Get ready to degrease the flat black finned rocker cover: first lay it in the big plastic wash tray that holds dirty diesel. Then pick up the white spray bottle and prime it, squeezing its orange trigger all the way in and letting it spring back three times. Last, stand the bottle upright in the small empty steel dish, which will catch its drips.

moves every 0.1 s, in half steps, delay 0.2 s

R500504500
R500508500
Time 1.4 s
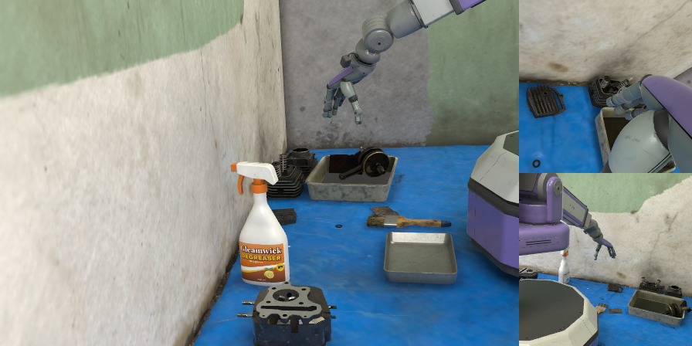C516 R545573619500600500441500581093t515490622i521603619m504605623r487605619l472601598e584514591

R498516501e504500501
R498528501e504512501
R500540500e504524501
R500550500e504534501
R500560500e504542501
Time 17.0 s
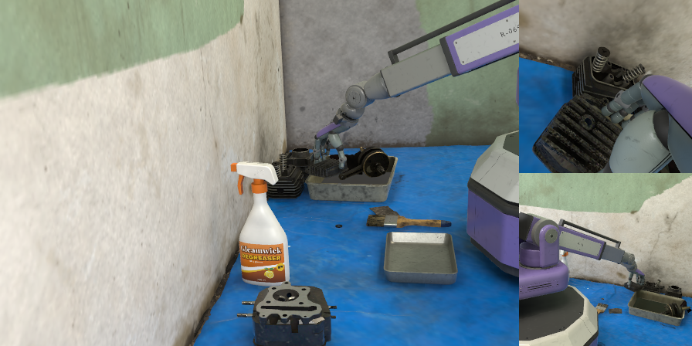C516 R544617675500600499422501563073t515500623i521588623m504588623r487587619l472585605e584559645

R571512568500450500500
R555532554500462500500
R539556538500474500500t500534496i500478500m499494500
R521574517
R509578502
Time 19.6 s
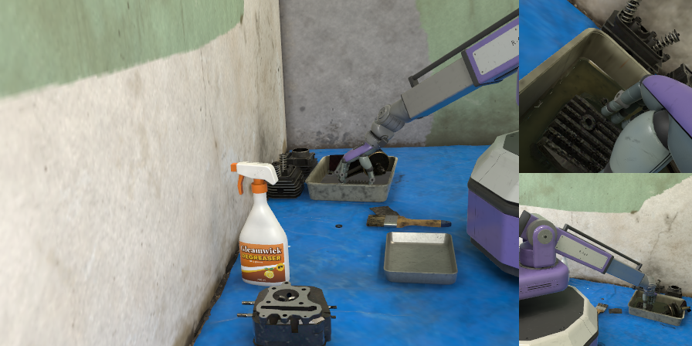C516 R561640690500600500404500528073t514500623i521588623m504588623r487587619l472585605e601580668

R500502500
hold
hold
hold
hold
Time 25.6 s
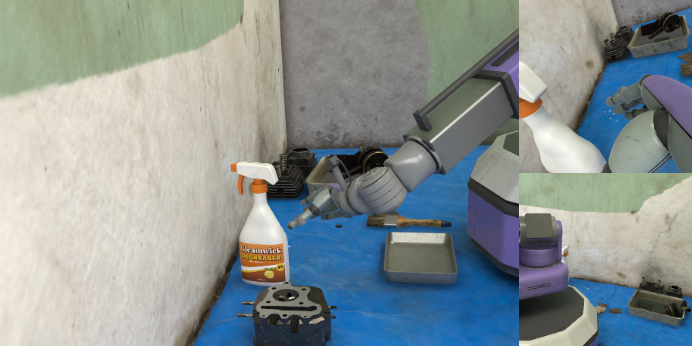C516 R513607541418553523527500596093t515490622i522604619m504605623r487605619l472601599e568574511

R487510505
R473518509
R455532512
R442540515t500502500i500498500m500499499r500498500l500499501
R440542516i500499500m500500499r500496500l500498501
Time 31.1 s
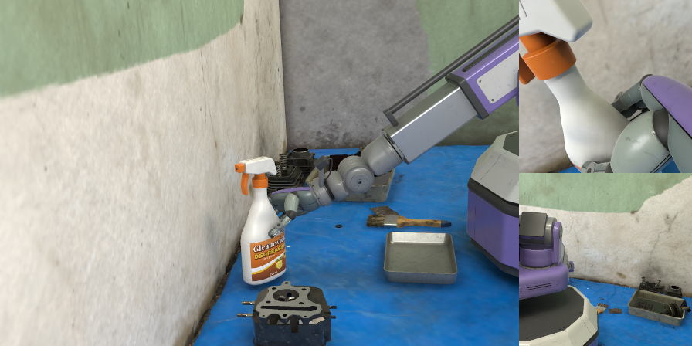C516 R492616547440552439428500570048t514515622i520577623m504579623r487579619l472576607e564581560

R501512502499480498500
R500518500499482498500
R500520500500488500500
R500516500
R500512500500498500500
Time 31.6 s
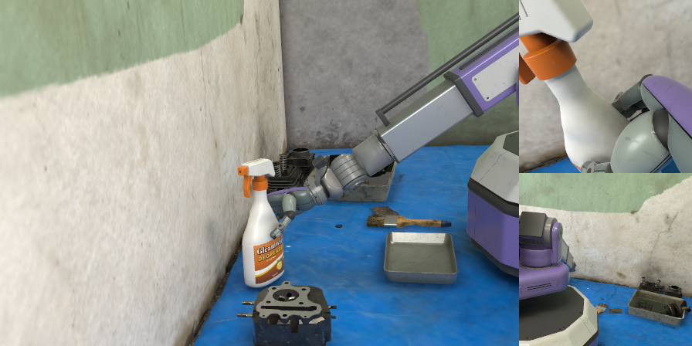C516 R492618547452552430418500557048t514515622i520577623m504579623r487579619l472576607e561584567

R500512500t502519496i500490499m500493499r500498500
Rt500503500i500498500m500499500r500499500l500499500
Rt499499500i499500500m500501500r500501500l500501500
R501508498t498499500i499500500
Ri500501500m500501500r500502500l500502500
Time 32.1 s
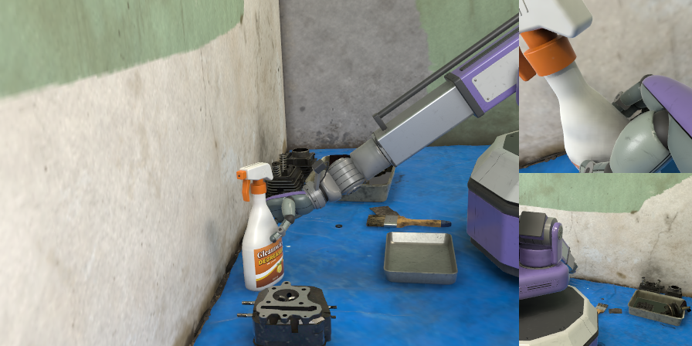C516 R492620547452552429417500556051t516514623i520579623m504580624r487579619l472575607e560585567

Rt499499500l500502500
Rt499496500i500503500m500504500r500504500l500504499
Rt500494499i500506499m500507499r500507500l500508498
Rt500493499i500510499m500510499r500510500l500509498
Rt500493500i501510499m500510500r500510500l500508497
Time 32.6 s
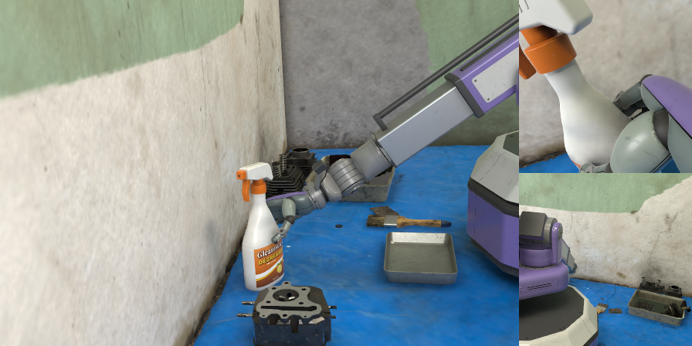C516 R492620547453552429417500556057t515510623i520582623m504584624r487583619l472580607e561586567

Rt500492500i501509499m500509500r500508500l500508497
Rt500491500i501508498m500509500r500511500l500508497
Rt500492500m500507500r500507500l500508497
Rm500504500l499506497
Rt500498500m500501500r500501500
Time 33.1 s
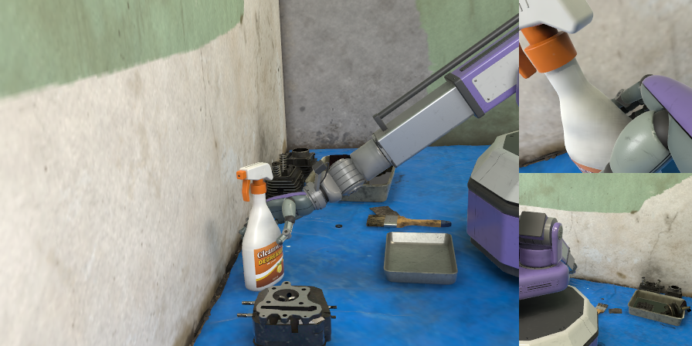C516 R492620547453552429417500556085t515498622i521597621m504599623r487599619l473594602e561586567

Rm500499500r500499500
Rr500499500
hold
hold
R507498511
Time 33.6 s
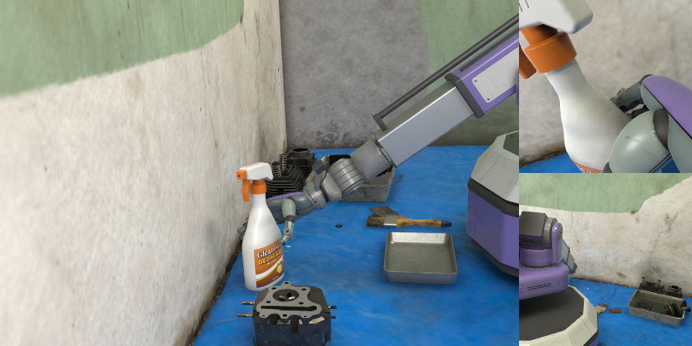C516 R492620547453552429417500556090t515495622i521599621m504600623r487600619l472598600e561585567

R514488523
R530472546
R544454565
R552432567493500506500
R553412554485502514500
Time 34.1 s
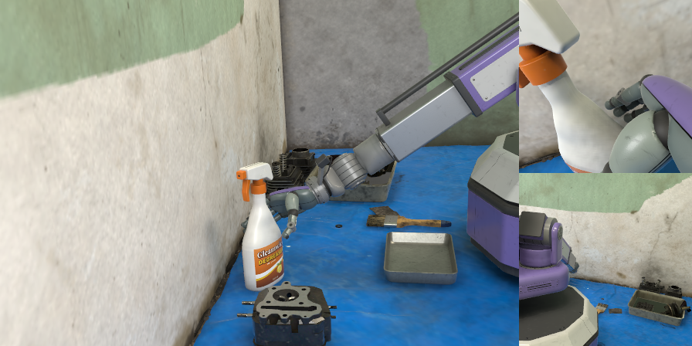C516 R497615553452552429417500556089t515495622i521599621m504600623r487600619l472598600e566579574

R554398525478506526500
R555392496474508534500i500501500m500501500r500501500
R560392478469510541500
R566394468468512545500t500498500i500502499m500502500r500502500l500501499
R569402462469520549500m500501500
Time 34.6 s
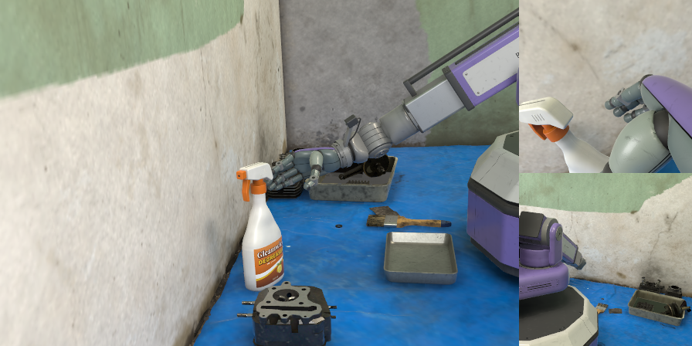C516 R511589561441530425420493560090t515495622i521599620m504601623r487601619l472598600e585568577

R567412454468528552500m500501500r500502500
R546446463475528539500t500499500i500501500m500501500l500501499
R520482482
R502502493i500501500
R498504499499500502500
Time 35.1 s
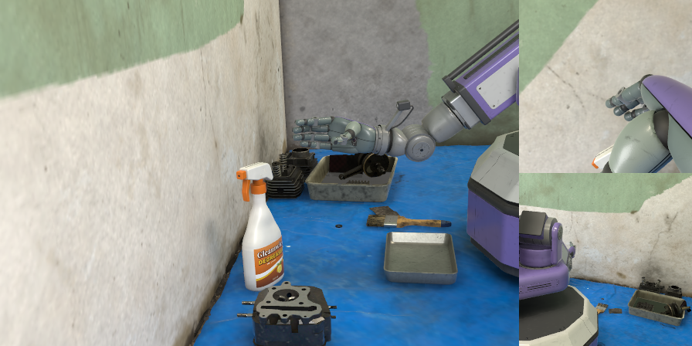C516 R525566552424489436438482576093t515493622i521601620m504602623r487603619l472600599e599568562

hold
hold
R497510497499504498500t500498500i500502500m500502500r500502500l500501499
R496516493499508498500r500501500
R492522486498516499500m500502500r500502500
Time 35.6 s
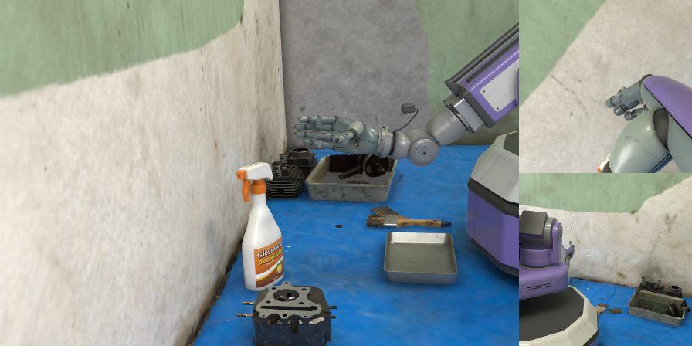C516 R525566552424487437439481577093t515492622i521602620m504603623r487604619l472600599e599568561

R487530483495524497500
R485540475495530495500
R486546471495534495500
R485546467494536493500
R483546465494538493500
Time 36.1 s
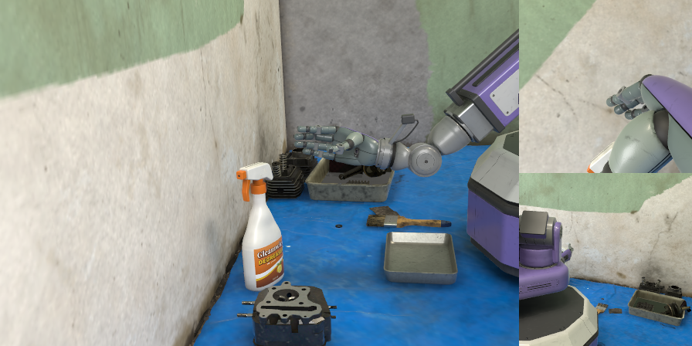C516 R522573548413487453455485588093t515490622i522603619m504605623r487606619l472601599e596574548

R482542463494538493500
R483538465495536495500
R483538467495536495500
R482538470492536494500
R480536470492536494500
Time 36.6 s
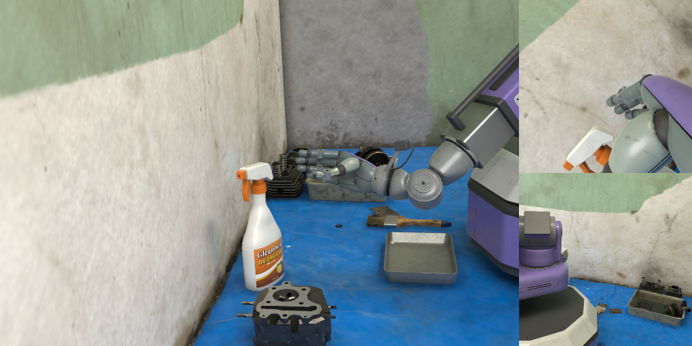C516 R518583541402490485485491599093t515490622i522603619m504605623r487606619l472601599e588582526

R481532474495536495500
R481528476495536495500
R480526478494536493500
R480524480494536493500
R480520485495534495500
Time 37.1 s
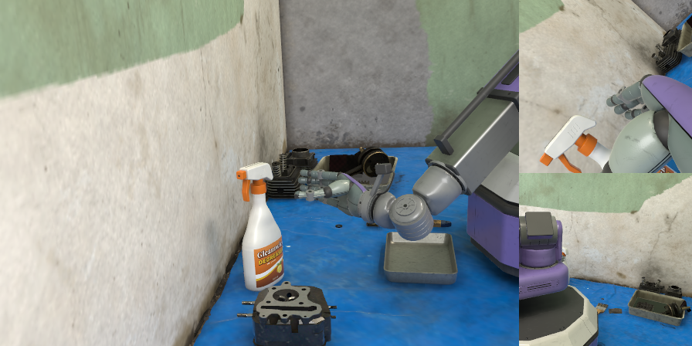C516 R514591535402495518518497598093t515490622i522603619m504605623r487606619l472601599e574587506

R482516488495530495500
R486512493495524497500
R485512498498516499500
R484512502499508498500
R488508503
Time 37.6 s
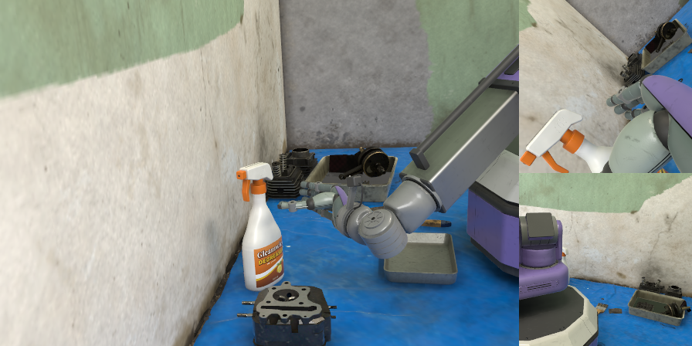C516 R510595533410500543543500590093t515490622i522603619m504605623r487606619l472601599e561588496

hold
R500504500
hold
hold
R489502507
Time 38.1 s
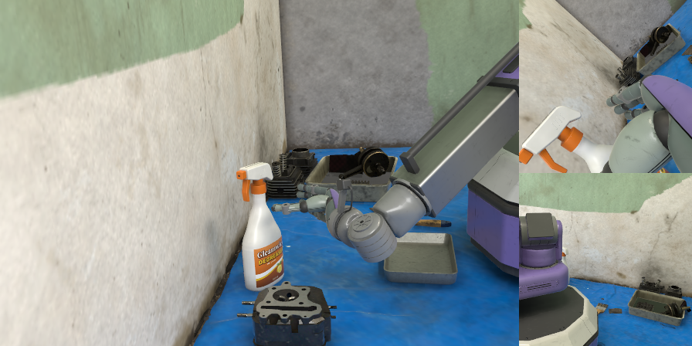C516 R508596533411500545545500589093t515490622i522603619m504605623r487606619l472601599e559589496

R477500514500498500500r500499500
R458500528
R445502537500496500500t500502500i500498501m500498500r500498500l500499501
R445504535t500501500i500499500m500500499r500496500l500498501
R454506529t500506501i500497501m500499500r500495500l500496502
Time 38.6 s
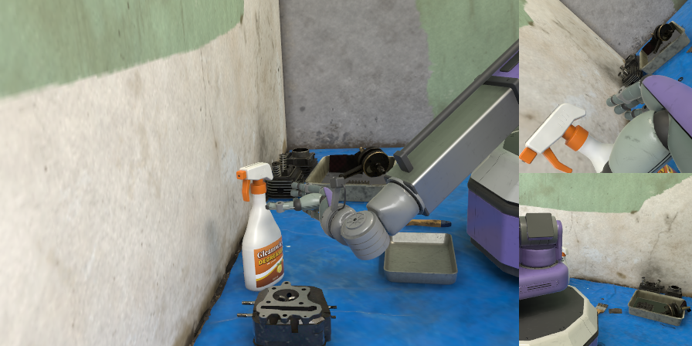C516 R502595537410500544544500590093t515490622i522603619m504605623r487605619l472601599e553589500

R462506522t500501500i500499500r500499500l500499500
R468506519t500504500i500496501m500495500r500498500l500499500
R476504510t500503500r500497500
R485504504t500504500i500499501m500495500
Rm500497500
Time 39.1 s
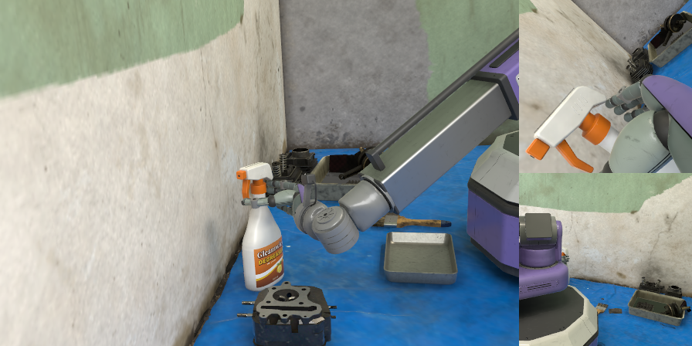C516 R492595543410500543543500590090t515495622i521599620m504601623r487600620l472598600e544589505

hold
Rt500502500i500496501m500497500r500498500l500504499
Rt500505500i500493502m500494500r500495500
Rt500508500i500490502m500491500r500492500
Rt500511500i500490502m500490500r500490500
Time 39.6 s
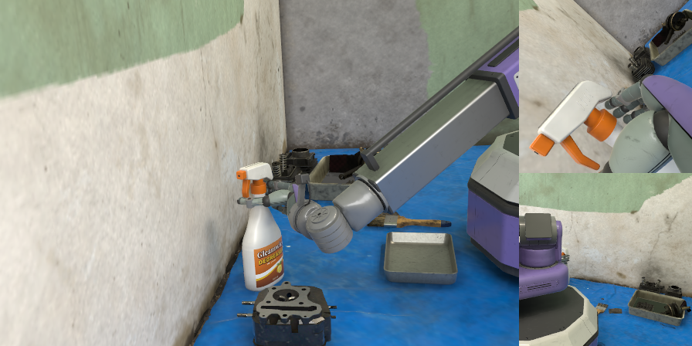C516 R490595544410500543543500590083t515499622i521597621m504596623r487596620l472600599e544589505

Rt500510500i500490501m500489500r500489500
Rt500508500i500490500m500489500r500489500
Rt500501500i500490500m500489500r500489500
Rt500493500i500504500m500489500
Rt500499500i499500500m500501500r500500499
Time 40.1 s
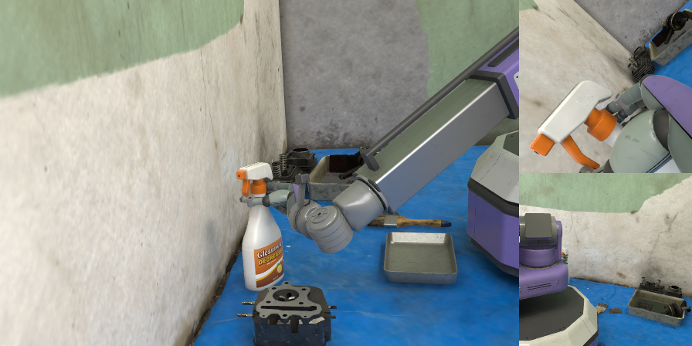C516 R490595544410500543543500590057t515510622i521583623m504580623r487582620l472602598e544589505

Rt501508500i499498500r500499500
Rt501513499i500493500m500501499r500498500
Rr500498500
Rt500511499i500491500m500494499
Rr500497499
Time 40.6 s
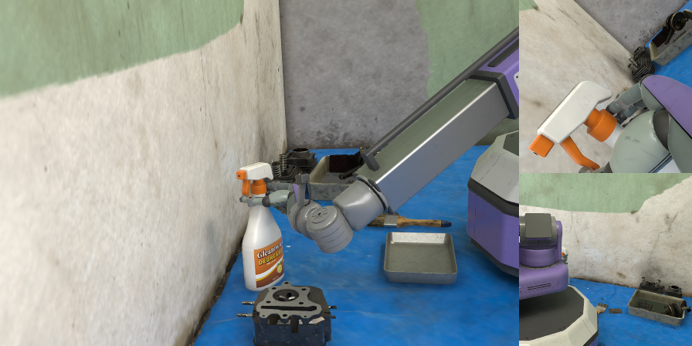C516 R490595544410500543543500590056t515509622i521582623m504579623r487580620l472602598e544589505

hold
Rr500497500
Rt502510499i500494499
hold
R498498499
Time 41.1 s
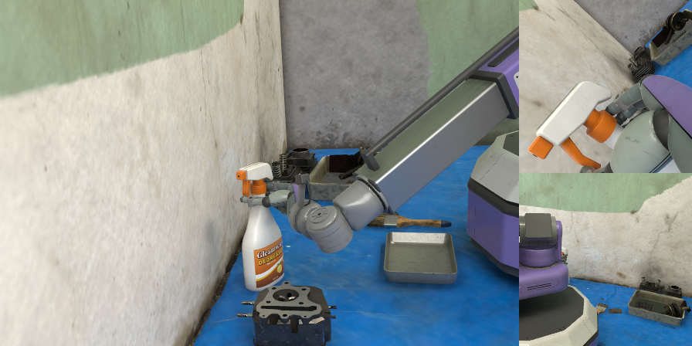C516 R490595544410500543543500590053t514510622i521580623m504577623r487579619l472602598e544589505

R498490499
R502474499
R509456502
R519446503
R528446503t505510499m500499500r500497500
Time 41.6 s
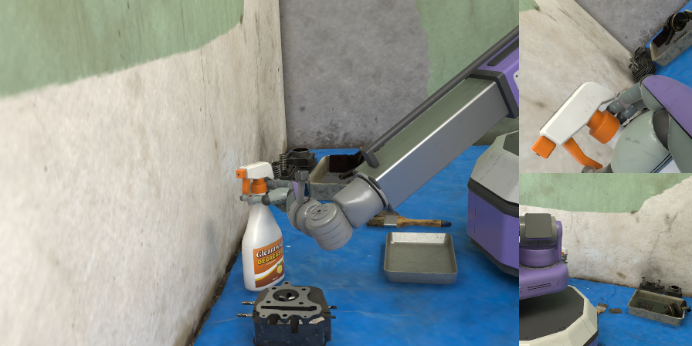C516 R491592544410500543543500590052t513511622i520580623m504576623r487578620l472602598e544584505

R526454504
R517470504500500500500
R509486502
hold
hold
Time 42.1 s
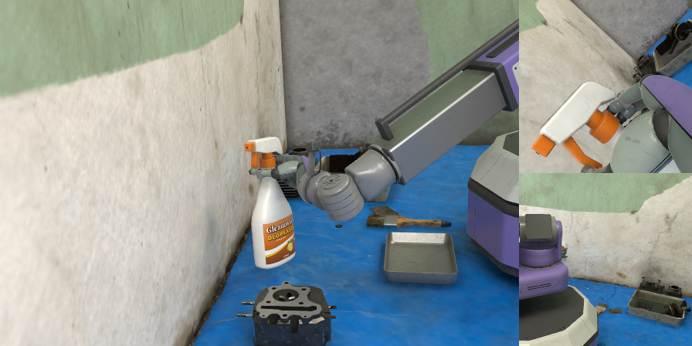C516 R496580544410500543543500590052t514511622i520580623m504576623r487577620l472602598e550575506

hold
R500500500500500500500t505518498i500489500m500496499r500496499l500499500
Rt506527494i500483498m500493498r500495499l500499501
Rt506528494r500495499
Rt507527493i501481497m500491498r500495499
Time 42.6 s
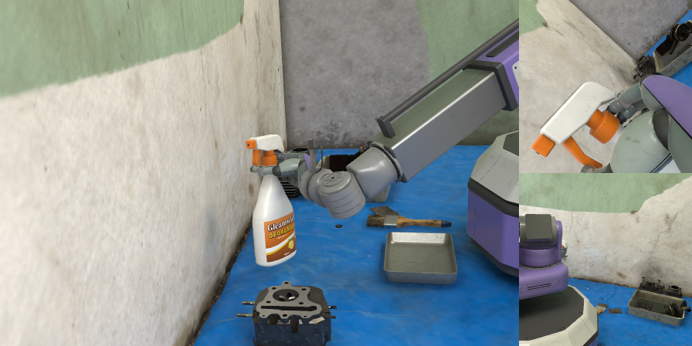C516 R496580544410500543543500590049t514513622i520579623m504575622r487576619l472601599e550575506

Rt506522494i501481497m500491498r500495499
Ri501480497l500499501
Rt506522494i500481497r500496500
R498506501t505518496i500487498m500495499r500497500
Rt502507499i500496500m500499500r500499500
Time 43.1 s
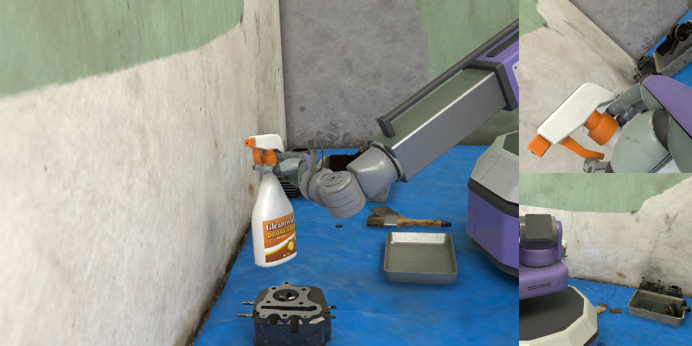C516 R496580544410500543543500590038t514519621i520575623m504570622r487572619l472600599e550575506

Rt500501500i500501500m500501500r500501500l500501499
R500500500t500501500i500501500m500501500r500502500
Rt502504499i501500499m500501499l500502499
Rt503505499i501499500r500499499
hold
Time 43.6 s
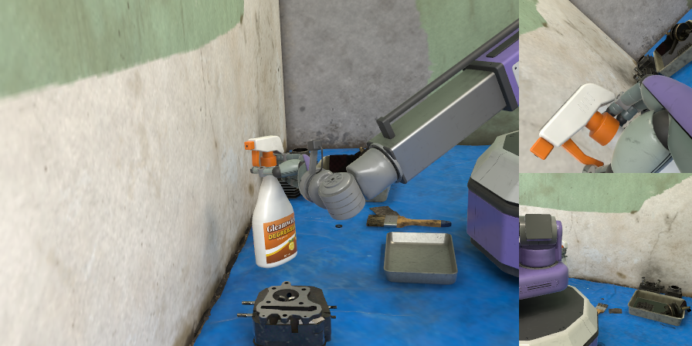C516 R496580544410500543543500590049t511512623i519579623m503574623r487576619l471600599e550575506

Rt503506498
Rt504508498i501496500l500499500
Rt504509498i502495500m501496499r501496500l500499501
Rt505509499i502494500l500498501
Rt505509499m501495500r501495499l500498501
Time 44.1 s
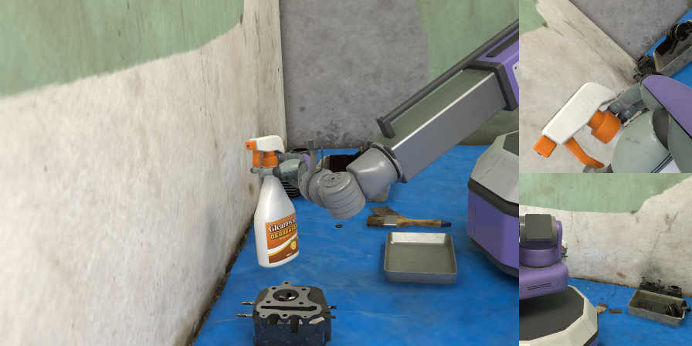C516 R496580544410500543543500590050t512513622i519581623m503576622r487577619l471601599e550575506

Ri501494500
Rt505511498i501494500m500495499l500498501
Rt505512498i501494500
Rr500496500l500498501
Rt505512498i501494500l500498501
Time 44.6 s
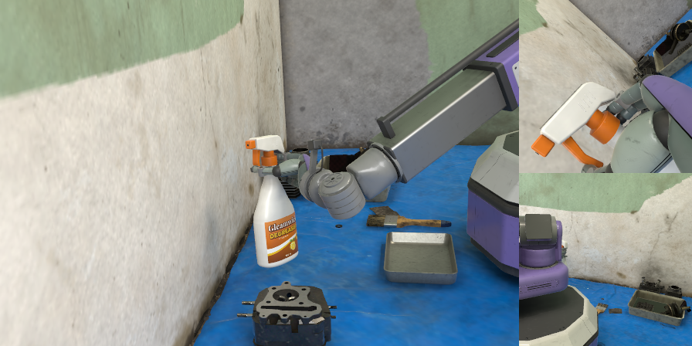C516 R496580544410500543543500590048t514513622i520579623m504574622r488575618l471598600e550575506

Rl501498501
Rt505513497i501493499l501498501
Rl500498501
Rl500497501
hold
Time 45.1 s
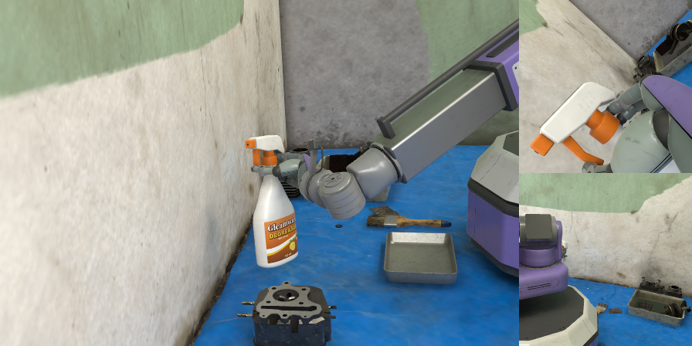C516 R496580544410500543543500590045t514516621i520579623m504574622r487575619l472595602e550575506

Rt504511498i501492500m499496499l500497501
R500504500l500499501
Rr500497499
Rl500498501
Rt504511499l500497501
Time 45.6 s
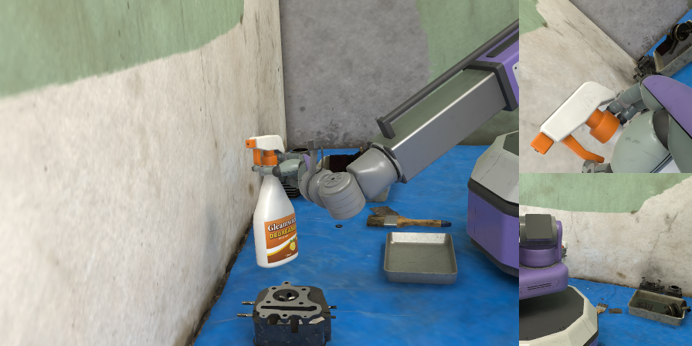C516 R496580544410500543543500590045t514516621i520579623m503574622r487575619l472592603e550576506

Ri500490499m501495498r500496499l500496502
Rt504509499i500492500m501497499r500499500l500499500
Ri500493500m501498499l500499500
Rt504510499l500499500
Rt504510499m500498499r500499500
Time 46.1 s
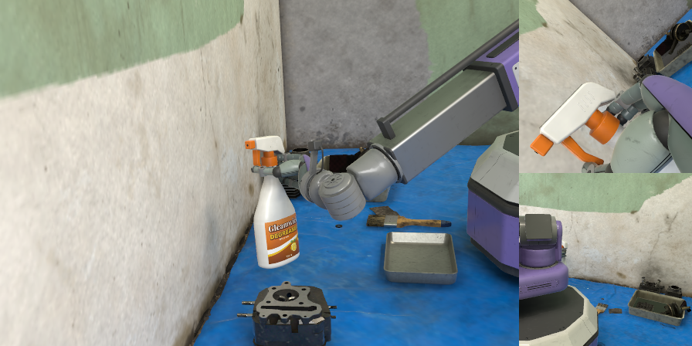C516 R496581544410500543543500590046t514514622i520578623m503573622r487574618l472588605e550576506

Rt504509499m500498499r500499500l500498501
Ri501493499r500500499l500498501
Rt505510499l500497501
Rm500498499
Rt505510500r500499500l500498501
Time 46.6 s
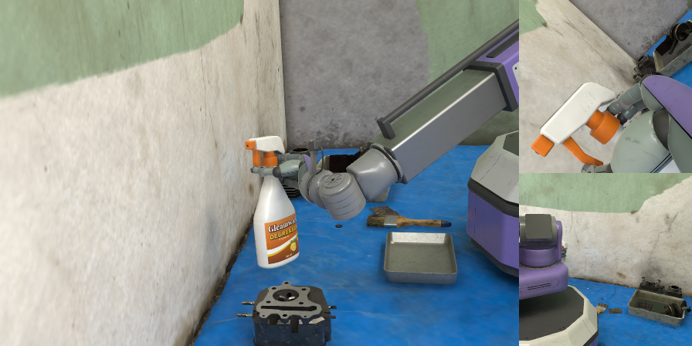C516 R496581544410500543543500590049t514513622i520579623m503574622r487576618l472586605e550576506

Rt505511500
Ri501492500m501497500
Rt505513499
Rt505514499r501498501
hold
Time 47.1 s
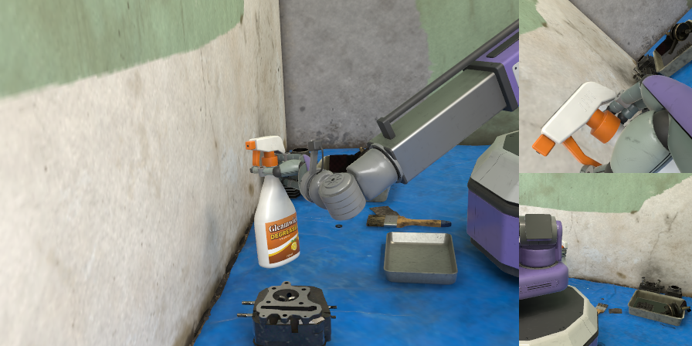C516 R496581544410500543543500590050t514512623i520580623m504575622r487577618l472583606e550576506

hold
Ri500491499m500497499r500498500
hold
hold
Rt504513499r500498499
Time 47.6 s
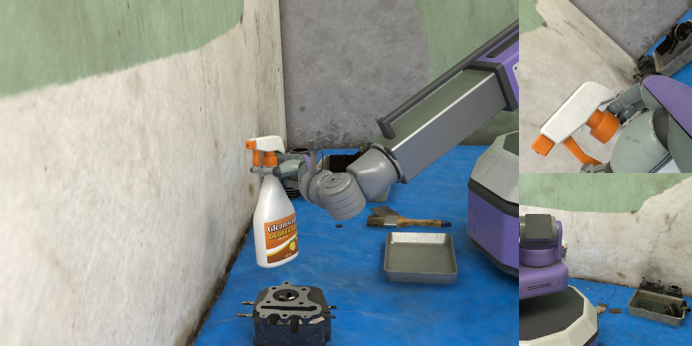C516 R496581544410500543543500590049t514513623i520579623m504575622r488576619l472583606e550576506

hold
hold
Ri501492500
Rm499497499
hold
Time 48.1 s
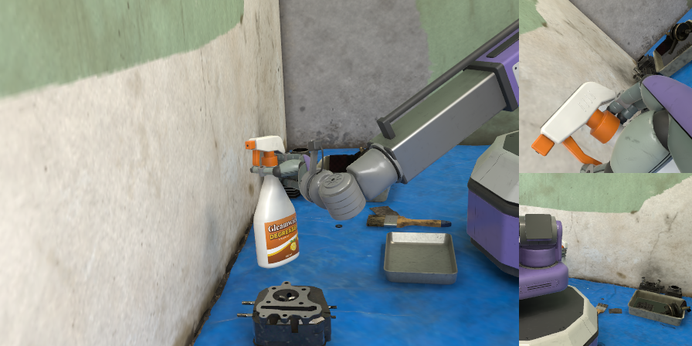C516 R496581544410500543543500590049t514513623i520579622m504575622r488576619l472583606e550576506

hold
Rr499498500
hold
Rm501497500
Ri501491500
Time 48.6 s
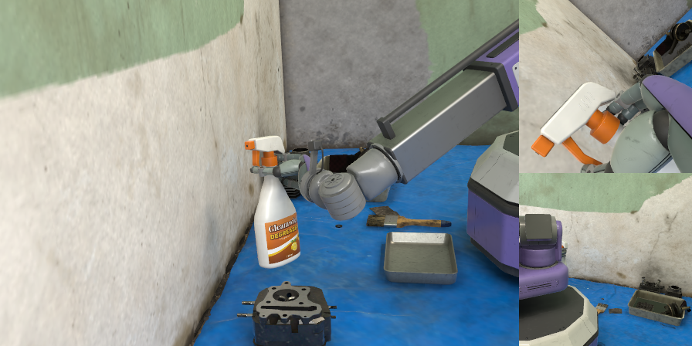C516 R496581544410500543543500590049t514513623i520579623m503574622r487576619l472583606e550576506

hold
Rm500498499r501499499
Ri500492499m500498499
hold
hold
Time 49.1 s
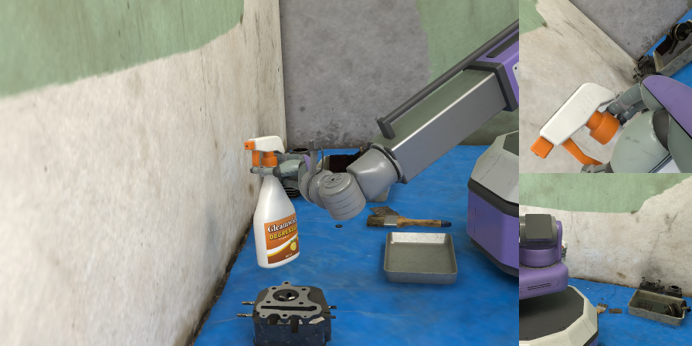C516 R496581544410500543543500590048t513513623i521578623m503574622r487576618l472583606e550576506

Rr500499500
hold
Rm501498500
hold
Ri501492499
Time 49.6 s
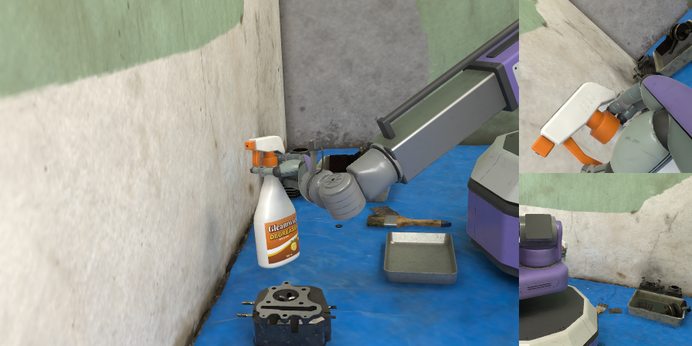C516 R496581544410500543543500590049t513513623i520579623m503575622r487576618l472583606e550576506

Rm500498499r500499500
hold
hold
hold
Ri500492500r500498500
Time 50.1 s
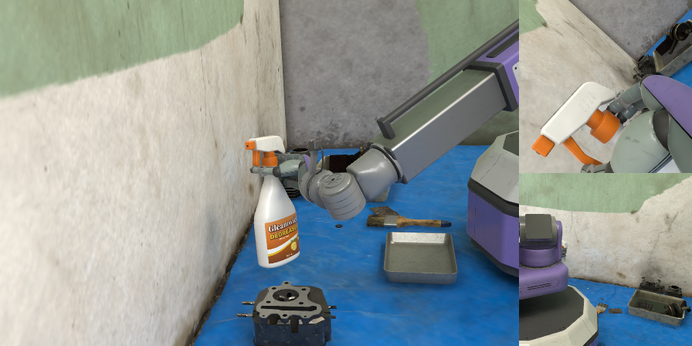C516 R496581544410500543543500590049t514513623i520579622m504575622r487577618l472583606e550576506

hold
Rt505512498m500497499
hold
Ri501491500
hold
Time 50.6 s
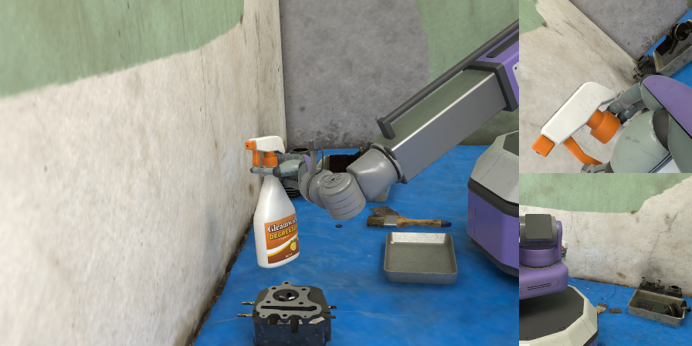C516 R496581544410500543543500590049t514513623i520579623m504575622r487577619l472583606e550576506

Rm500497500
Rt506513499
hold
hold
Rt506514498i501492499
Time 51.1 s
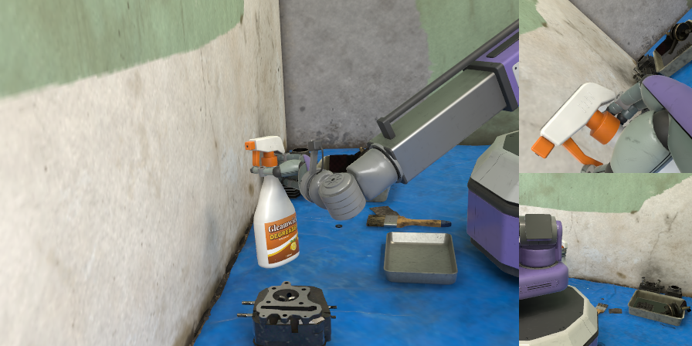C516 R496581544410500543543500590049t514512623i520579623m504574622r487576619l472583606e550576506

Rt506514499
Rr501499501
Rm500498499
Rt505514498
Rr500498500
